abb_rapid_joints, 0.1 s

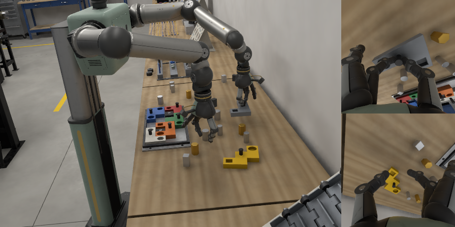R joints 107 52 -120 98 -72 8 -2, 534 -348 153, 0 1 -100, -72 69 0, 40, tips 0 -30 145, 23 102 129, 0 28 146, -23 99 133. L joints 98 -1 -133 53 -57 30 -143, 665 70 103, 0 1 -100, -40 -92 -1, 8, tips 0 15 144, 23 -78 145, 0 -10 146, -23 -89 140. Torso joints 829. Base. Camera 694 -1444 772, -23 88 -42, 97 21 -9
T_ROB_R: MoveAbsJ [107.1,52.3,-120.3,97.6,-71.8,8.0,-2.1], vmax, fine, tool0;
T_ROB_R: g_MoveTo 40.1;
T_ROB_R: Set_thumb [0.0,-29.6,144.5];
T_ROB_R: Set_index [23.0,102.4,129.3];
T_ROB_R: Set_middle [0.0,28.2,146.1];
T_ROB_R: Set_ring [-23.0,98.6,132.7];
T_ROB_L: MoveAbsJ [97.7,-1.4,-133.1,53.0,-57.4,30.4,-142.6], vmax, fine, tool0;
T_ROB_L: g_MoveTo 8.0;
T_ROB_L: Set_thumb [0.0,15.3,144.3];
T_ROB_L: Set_index [23.0,-78.3,144.7];
T_ROB_L: Set_middle [0.0,-10.4,145.9];
T_ROB_L: Set_ring [-23.0,-88.9,140.1];
Set_torso [828.8];
Set_base [0.0,0.0,0.0];

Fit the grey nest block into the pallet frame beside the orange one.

T_ROB_R: MoveAbsJ [107.1,52.3,-120.3,97.7,-71.8,8.0,-2.1], vmax, fine, tool0;
T_ROB_R: Set_thumb [0.0,-29.4,144.5];
T_ROB_R: Set_index [23.0,101.8,129.7];
T_ROB_R: Set_middle [0.0,27.9,146.1];
T_ROB_R: Set_ring [-23.0,102.7,128.7];
T_ROB_L: MoveAbsJ [100.1,0.2,-130.4,58.9,-59.0,28.5,-139.7], vmax, fine, tool0;
T_ROB_L: g_MoveTo 0.0;
T_ROB_L: Set_thumb [0.0,-8.8,131.7];
T_ROB_L: Set_index [23.0,-78.4,144.6];
T_ROB_L: Set_middle [0.0,24.0,123.5];
T_ROB_L: Set_ring [-23.0,-89.2,140.2];
Set_base [-0.1,-0.1,0.0];
